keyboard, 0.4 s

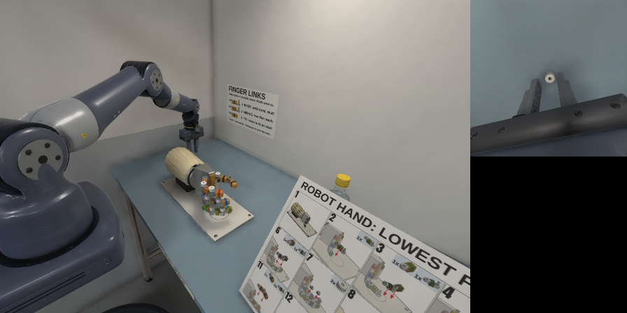R -196 467 954, 0 100 1, -70 0 -72, 27. Base. Camera 500, 1 46 89, 100 -3 0

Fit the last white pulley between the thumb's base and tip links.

> f15 w1 x27
